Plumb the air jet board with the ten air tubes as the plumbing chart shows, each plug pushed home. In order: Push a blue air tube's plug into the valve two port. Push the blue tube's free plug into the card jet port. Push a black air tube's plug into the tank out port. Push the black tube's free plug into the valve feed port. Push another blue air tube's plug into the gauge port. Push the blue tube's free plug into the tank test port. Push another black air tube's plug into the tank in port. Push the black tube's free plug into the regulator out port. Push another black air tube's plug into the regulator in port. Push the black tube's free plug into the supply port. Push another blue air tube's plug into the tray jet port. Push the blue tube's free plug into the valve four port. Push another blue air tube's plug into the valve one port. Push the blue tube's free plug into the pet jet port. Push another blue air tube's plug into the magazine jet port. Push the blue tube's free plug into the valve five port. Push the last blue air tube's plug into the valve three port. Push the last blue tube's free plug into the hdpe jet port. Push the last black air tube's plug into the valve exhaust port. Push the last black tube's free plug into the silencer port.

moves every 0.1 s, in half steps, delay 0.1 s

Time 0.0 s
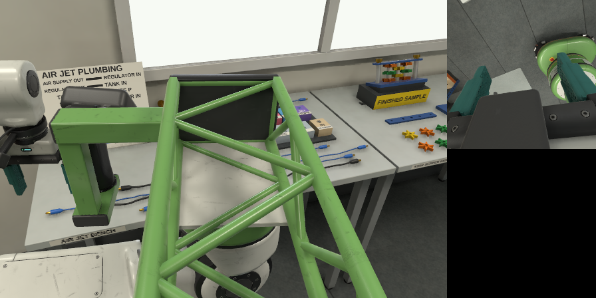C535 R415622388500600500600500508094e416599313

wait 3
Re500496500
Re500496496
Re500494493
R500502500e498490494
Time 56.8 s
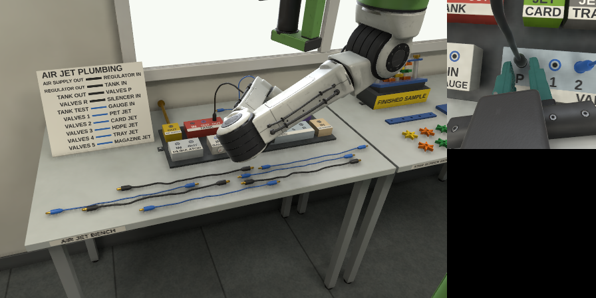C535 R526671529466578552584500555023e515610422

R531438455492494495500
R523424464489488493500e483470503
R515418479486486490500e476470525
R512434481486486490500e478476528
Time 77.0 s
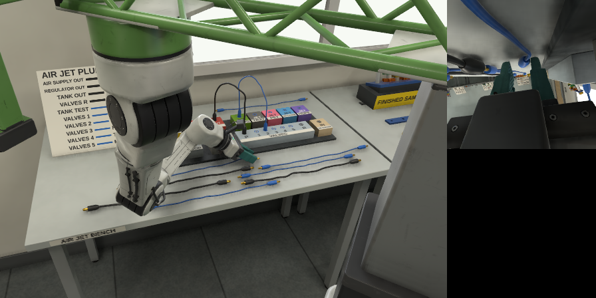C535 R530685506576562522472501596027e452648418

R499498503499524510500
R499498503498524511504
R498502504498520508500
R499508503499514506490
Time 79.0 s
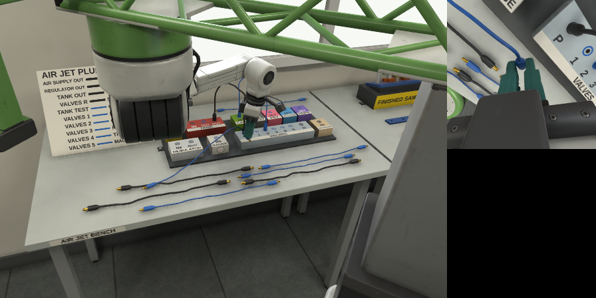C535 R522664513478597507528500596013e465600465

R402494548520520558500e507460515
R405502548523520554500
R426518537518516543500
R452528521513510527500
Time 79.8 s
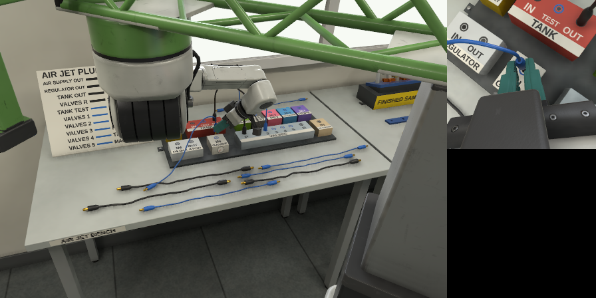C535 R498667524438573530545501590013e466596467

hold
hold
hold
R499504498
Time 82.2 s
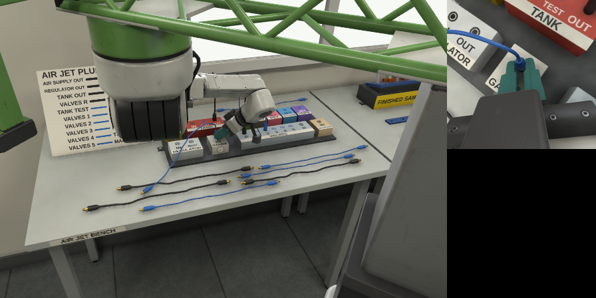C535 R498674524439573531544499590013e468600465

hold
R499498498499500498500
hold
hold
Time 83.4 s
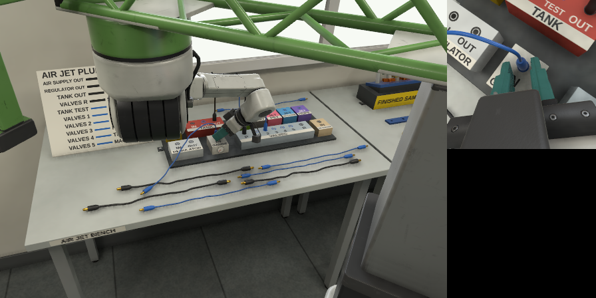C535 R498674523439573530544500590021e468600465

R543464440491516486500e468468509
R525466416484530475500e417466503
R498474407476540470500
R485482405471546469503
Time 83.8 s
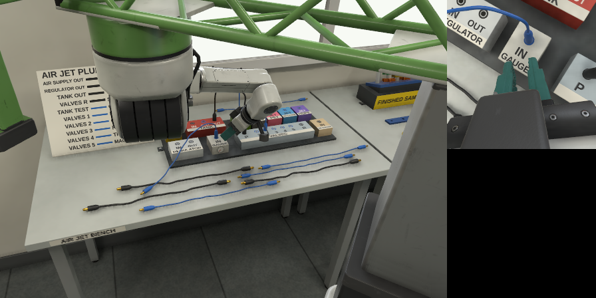C535 R506667510453582533557500582021e454595465

R477488408468546468500e372500458
R477494408465546470500e385502452
R478498410462548474500e401508449
R477500411459548476500e415510447
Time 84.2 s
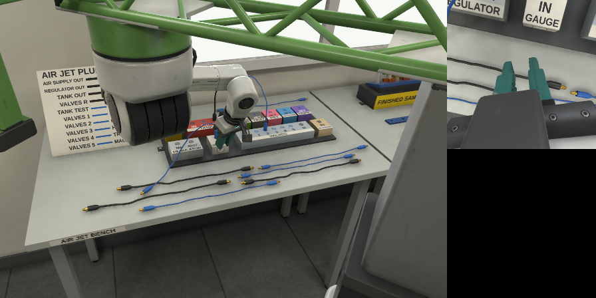C535 R502665491482596523582501558024e430595456

R472500418458546479500e430506452
R466500427458546482500
R454502439456548487500
R441504455454548491503
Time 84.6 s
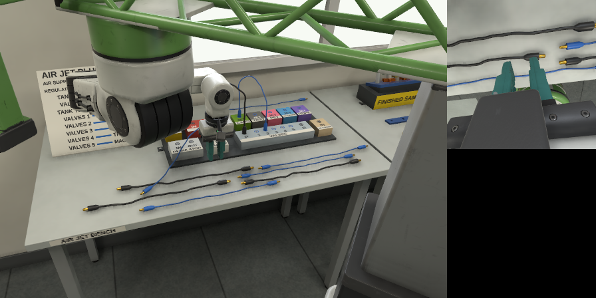C535 R495665474500600497596501527024e417596446

R425506472455548496500
R415506485454546498504
R409508491454546503500
R406512491455546507505e511482517
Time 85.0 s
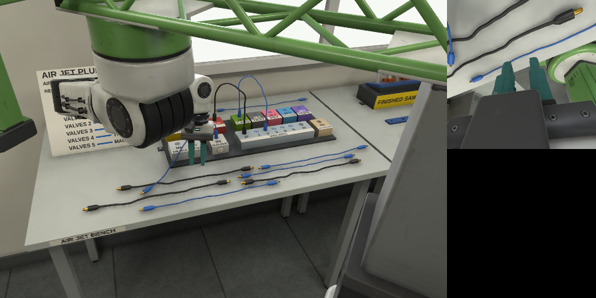C535 R479666469496594466600501492027e414595444

R408514492457548511500e523480528
R410516493457548515500e535468540
R412520492460546518500e543476542
R412524492463544521500e542492533
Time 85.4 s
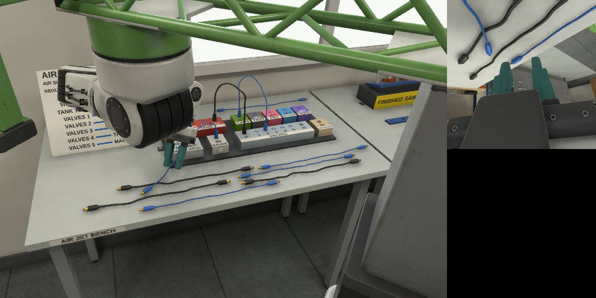C535 R460669466474578443591501459029e420590451

R428534487471536518504e533512519
R450538484481526515500e525520510
R474528488491514508497e515516505
hold
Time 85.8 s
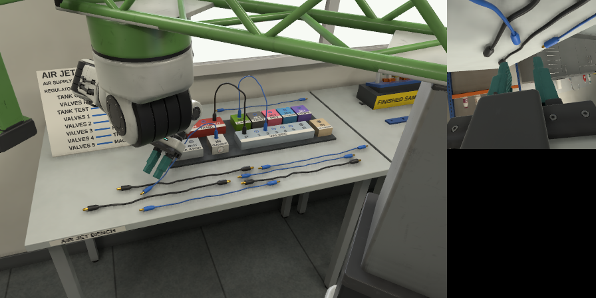C535 R447676463452562438579500439033e425593454

hold
hold
hold
hold
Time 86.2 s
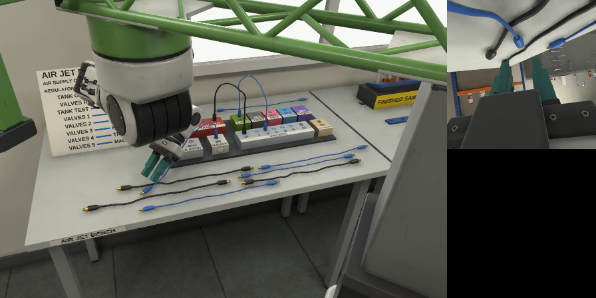C535 R446677463451562438579501438030e425593454

hold
R497518495500500500494
R494534490
R494538490499498498500
R495530492
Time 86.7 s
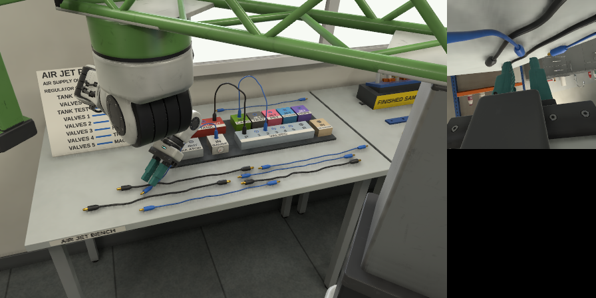C535 R445682462452562438579500439024e426597453

R497518495
hold
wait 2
R497502499
R496506498500500500476
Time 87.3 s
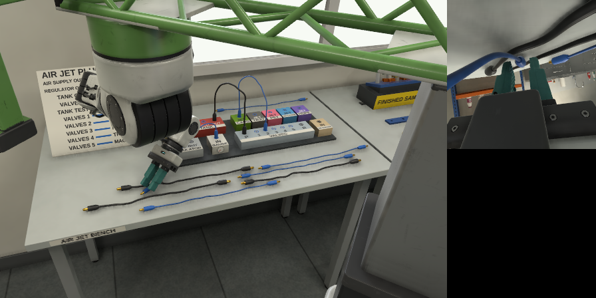C535 R445685461452562438579500439024e426598452

hold
R499502498
hold
hold
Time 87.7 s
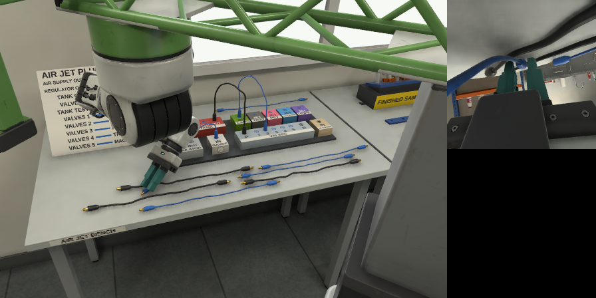C535 R444685461452562438579500439013e426599452

hold
R501496502502500499500
R509476518508500495500
R517454539517500489500e482454505
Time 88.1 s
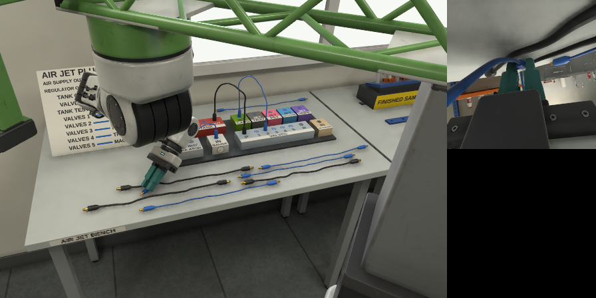C535 R445685461452563438579500439013e425597452

R527444566528502480500e477442505
R534446587534502471500e475444502
R542452601539502468500e481458500
R550458606541502467500e485466498
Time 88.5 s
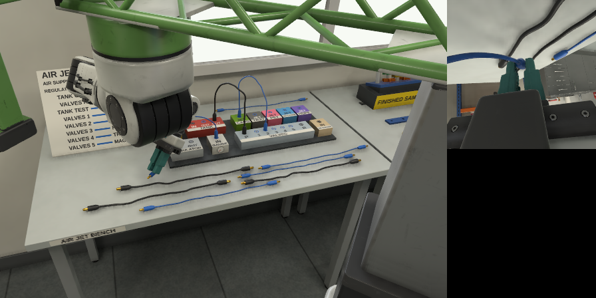C535 R451674477463581454579500438013e420586452

R552468609542502466500e488478496
R553478613544504465500e489492493
R550484617546502464500e489504490
R550486617545502462500e491514489
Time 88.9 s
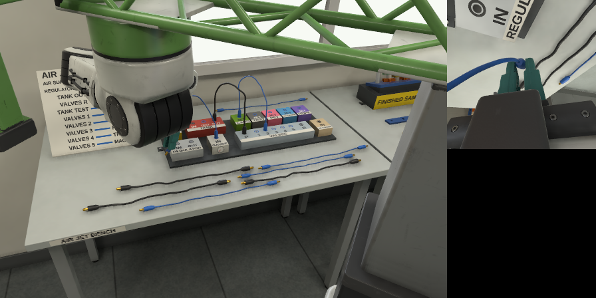C535 R461667500485597482578501437013e418584452

R546490618545502462500e491522486
R545494616545504462500e497536488
R547496615545504462500e504546488
R547500612545502462500e512556490
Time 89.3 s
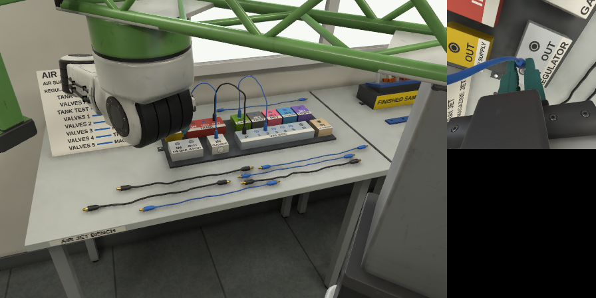C535 R471665524511598513576500435013e419590450

R549504611545502462500e523566492
R546510606543502463500e533572493
R535520582534500471500
R521528553523500483500
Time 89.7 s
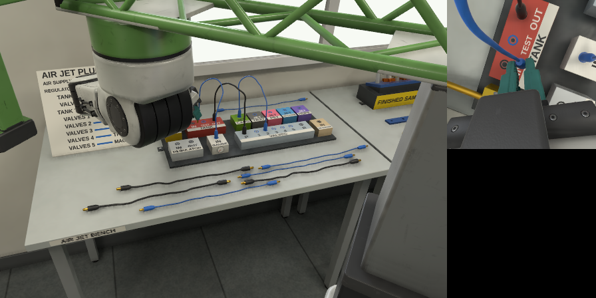C535 R480666547536584541575500434013e426603450

R511522524512500493500
hold
hold
hold
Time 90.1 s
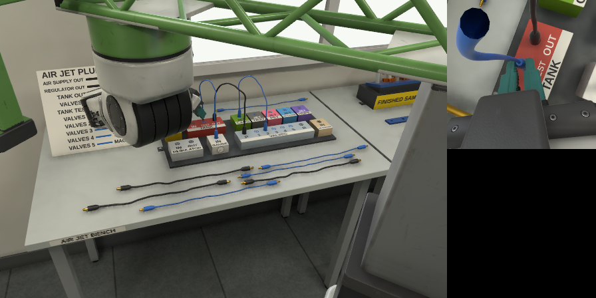C535 R482669552540579547575501434013e428607449

hold
hold
hold
hold
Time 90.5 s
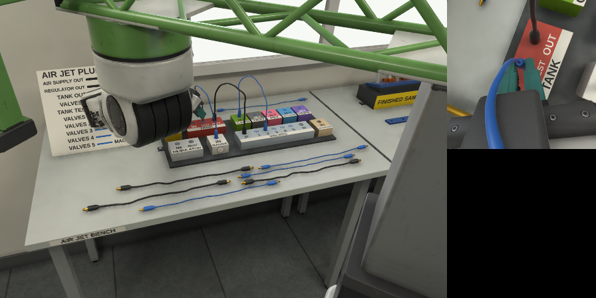C535 R482669552540579547575501434013e428607449

hold
R500502500
R503508501499500498500
R504510500
R504510500
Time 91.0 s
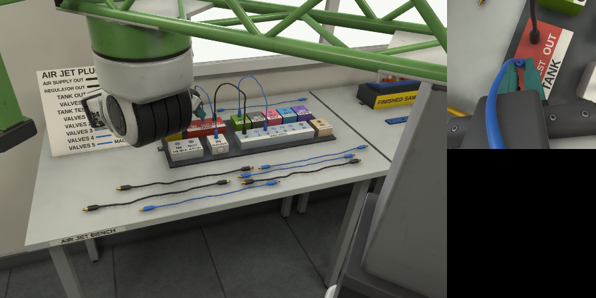C535 R483670552541579546575500434013e429608449

R500510500
R502512499
R502514499
R503514501
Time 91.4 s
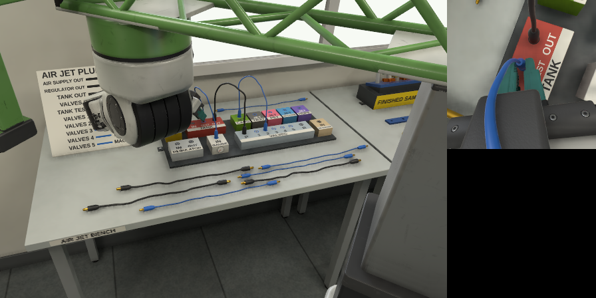C535 R483672552541579547575500434013e430609449

R503514501
R502516499
R502520499
R502522499
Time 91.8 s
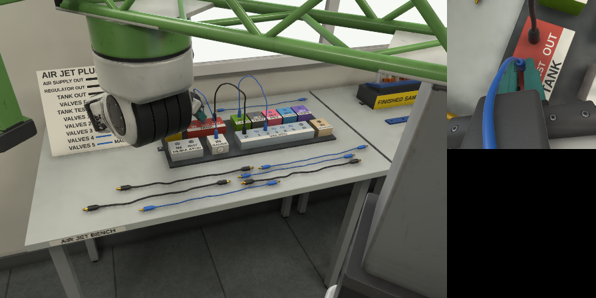C535 R483673552541578547575500434013e430610449

R502522499
R501522497
R501524497
R501524497
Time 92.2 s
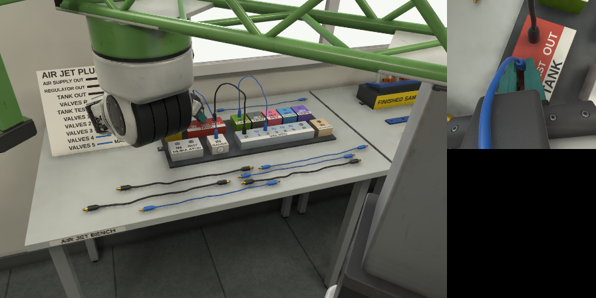C535 R483674552542578547575500434013e431611449

R500500500500500500500
R502500499498500501500
hold
hold
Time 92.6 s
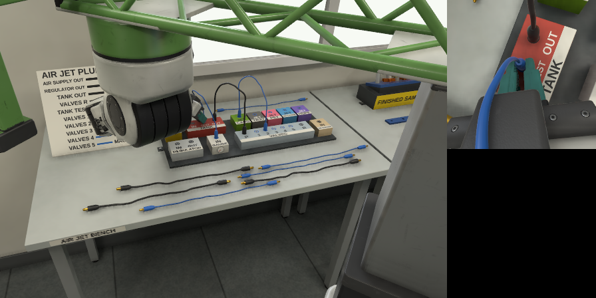C535 R483674552542578547575500434013e431611449

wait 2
R501500497498500501500
hold
R502500499498500501500
hold
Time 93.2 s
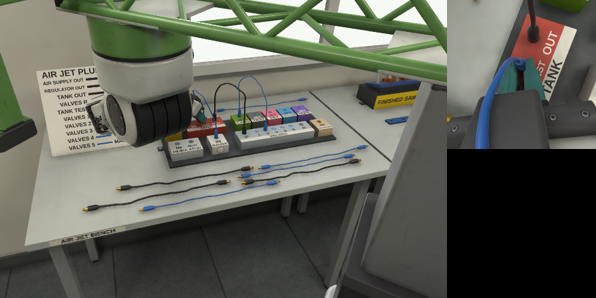C535 R483674552541578547575500434013e431611449

hold
R500500500498500501515
R499500498498500501508
hold
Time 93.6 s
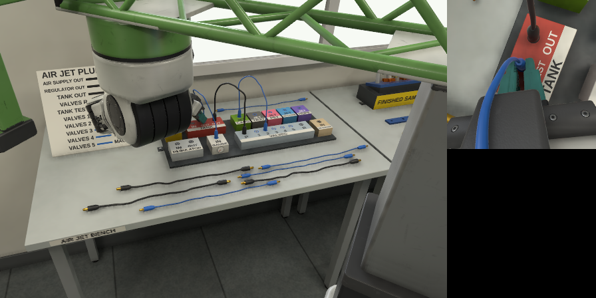C535 R483674552540579547575500434013e431610449

hold
hold
R500498500
R491490489
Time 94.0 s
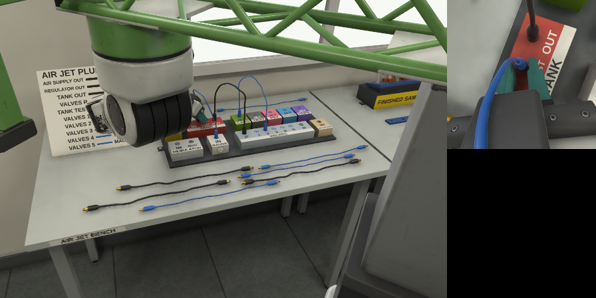C535 R483675552540579546575500434021e431610449

R472476468
R454466446496504505500
R445466428485508514504e429460469
R442470416474514523503e438440485
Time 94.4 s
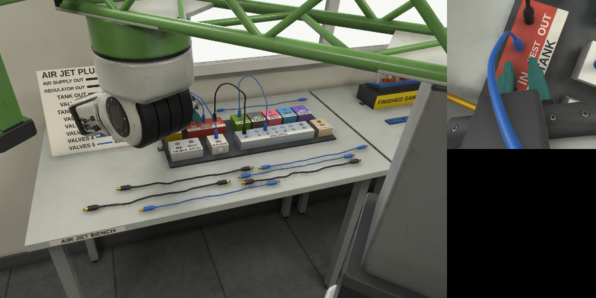C535 R475669542538582542574501433021e419607443

R440478408466518533500e454430498
R443484406461520539504e472428508
R448490403461522543500e485430517
R447496401462522545500e493434519
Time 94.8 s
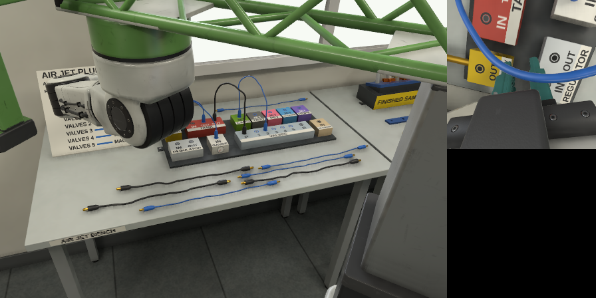C535 R464666522518597516564501423024e412592443

R444500400463522547503
R442502402465522550504
R442504402467522552500e511458521
R444508400468522551500e513462520
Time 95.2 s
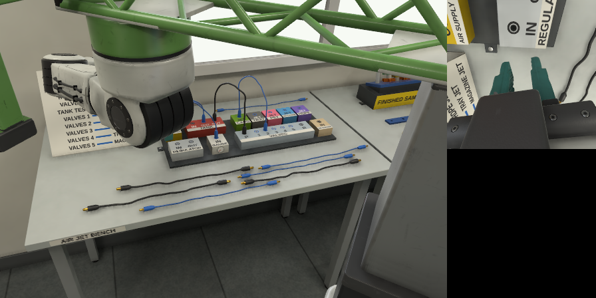C535 R452666501484598492551501414028e411582446

R446514397471520551500e513470518
R446518397475520551503e519486519
R450518402477520550500e526496522
R451522408480520551500e527510521
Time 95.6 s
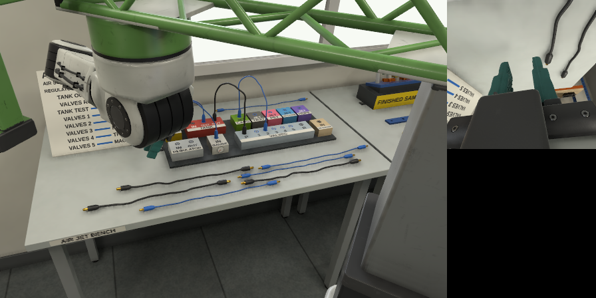C535 R441670480449584480538500407031e414578449

R450530413483518548500e533522522
R453538426485514540500
R460542447490510530500
R475534468495506518500
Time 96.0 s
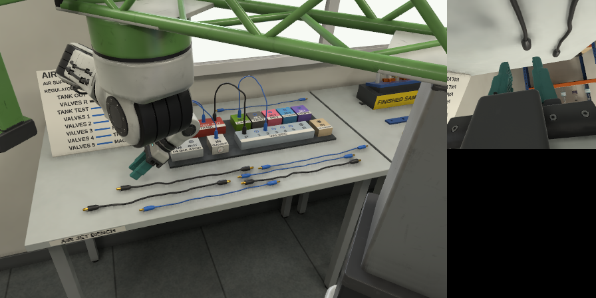C535 R431678465426564479528500404031e419584452

R489516486
hold
hold
hold
R491510501500500500492
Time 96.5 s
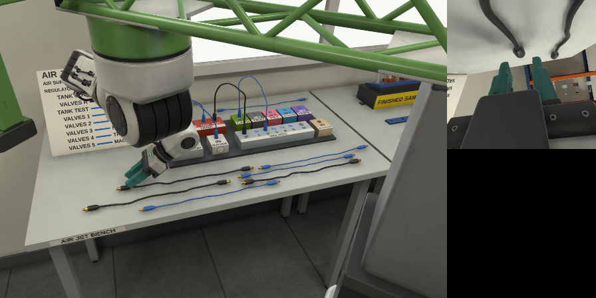C535 R430680463424561479527500404031e420586452

R482520502501498497500
R480524498
R485520498
R493512500
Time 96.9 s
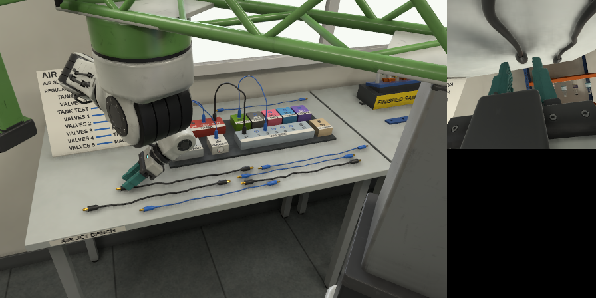C535 R427684463425562478528500404028e419589450

R497504499500500500477
hold
hold
hold
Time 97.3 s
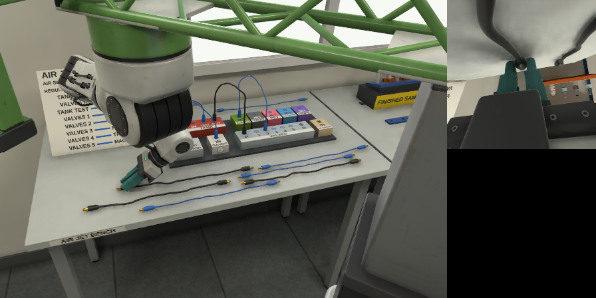C535 R426685463425562478528500404015e419589450

R501496502502500499500
R500478504505500485500
R499458510508500471500e446440470
R494452513513500454500e418424441
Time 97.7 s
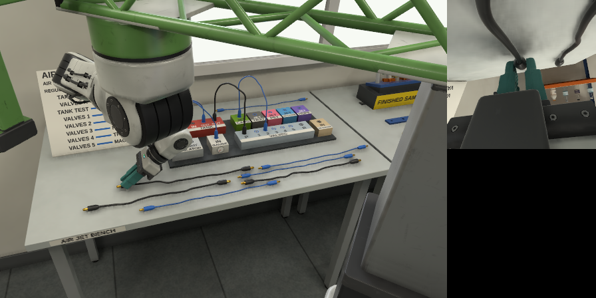C535 R426681464431570481528500404015e413583447

R495454518516500443500
R488458515516500435500
R488460515518500434500
R485464514519500433500
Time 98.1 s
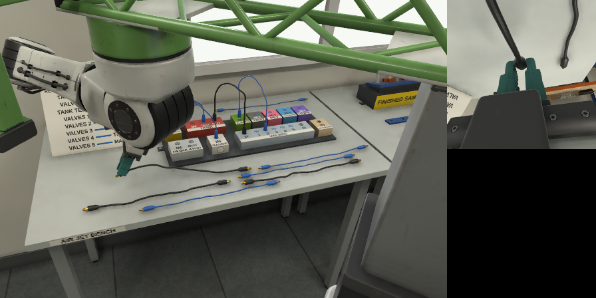C535 R424672467467594490528500404015e393571425

R484468515519500433500
R479472516518500434500
R478474518519500436500
R478476518520498435500e487572393
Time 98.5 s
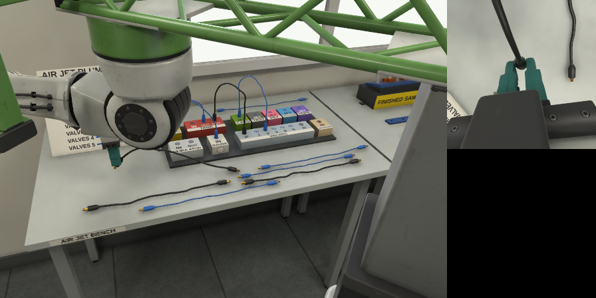C535 R420665470513599503527500404015e383577398

R482478521520498435500e501586412
R495478534520498438500e513590454
R516476551517498444500
R539478570511496465500
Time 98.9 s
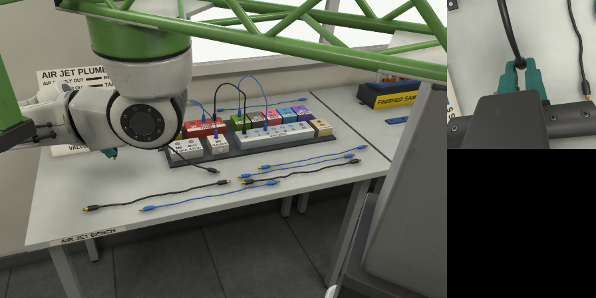C535 R419660477554583516529501404015e385594387

R560480583505492485500e516520563
R570482588501490497500e514498579
R569482591500486500500e516492578
R568484589502482499500e518494574
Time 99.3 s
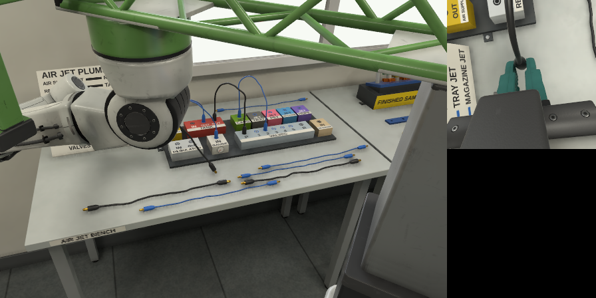C535 R432656496558579522535500406015e389596402

R568488589502480499500e522492572
R569494591500476500500
R573498593500474500500
R578504593501474502500e541494580
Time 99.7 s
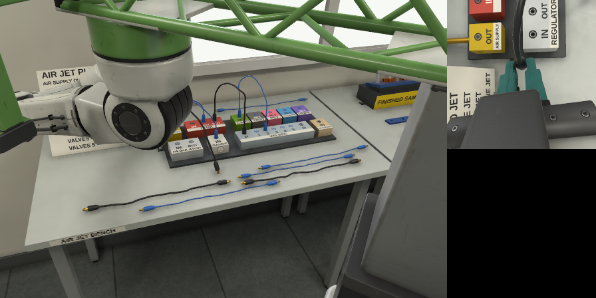C535 R447654515554579531550500413015e394595418

R578508593501474502500e547488586
R575514592501474502500e553490585
R571522590502472499500e559498579
R568532585502472499500
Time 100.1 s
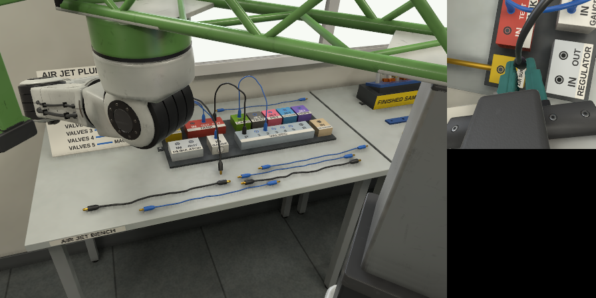C535 R463657535547579540565500424015e405593436

R563542576501474502500
R545548557501482502500
R525548536501488502500
R507532519
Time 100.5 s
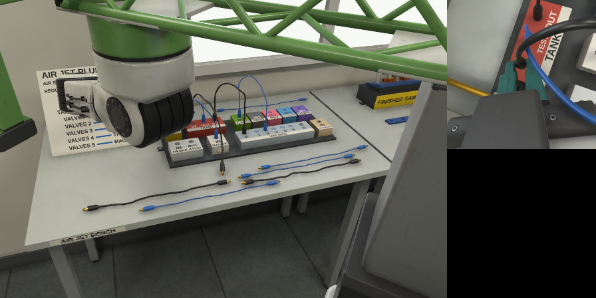C535 R472667547541579546575500433015e418598447

R502512506500498500500
hold
hold
hold
